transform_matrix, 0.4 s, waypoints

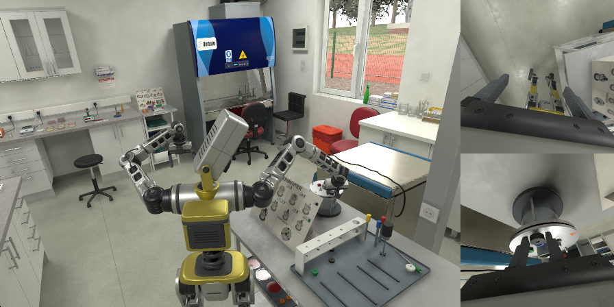R 387 -632 164, 56 -1 -83, 1 100 0, 33. L 407 165 373, 0 0 -100, 0 -100 0, 110. Base. Camera -976 -141 1004, 92 3 -39, 1 -100 -7
right matrix: -0.828 0.014 0.560 0.387 0.011 1.000 -0.008 -0.632 -0.560 0.000 -0.828 0.164; gripper: 0.033
left matrix: 1.000 0.002 0.000 0.407 0.002 -1.000 0.000 0.165 0.000 0.000 -1.000 0.373; gripper: 0.110
base: 0.000 0.000 0.000

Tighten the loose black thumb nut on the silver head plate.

right matrix: -0.992 0.019 0.125 0.387 0.019 1.000 -0.003 -0.632 -0.125 -0.001 -0.992 0.166
left matrix: 1.000 0.002 0.000 0.407 0.002 -1.000 -0.001 0.165 0.000 0.001 -1.000 0.373
